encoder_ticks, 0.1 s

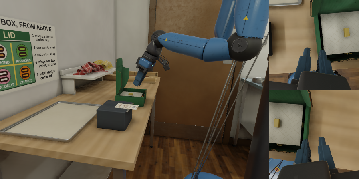R joints -9 2 99 6 -76 -19, 529 -125 932, 39 16 -91, 46 -89 4, 19. L joints -22 -4 105 -9 -77 18, 479 91 932, 43 0 -90, -6 -100 -3, 17. Torso joints 812. Base. Camera 209 850 1100, 34 -91 -24, -93 -35 3
1951,2065,3172,2118,1183,1827,19,1795,1997,3246,1942,1168,2258,17,812,0,0,2048

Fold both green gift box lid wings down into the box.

1954,2113,3151,2107,1085,1789,21,1823,2037,3238,1982,1074,2185,17,812,0,0,2048
